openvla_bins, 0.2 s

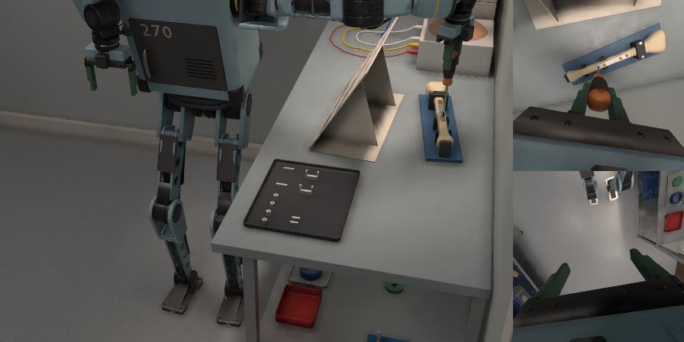R -388 -225 1903, 2 83 55, 96 14 -26, 110. L 529 -295 1908, 3 83 56, 68 -43 60, 31. Base. Camera 1060, -2 -83 -55

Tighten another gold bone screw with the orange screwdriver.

128 128 128 128 128 128 255 128 128 128 129 131 130 50 128 128 128
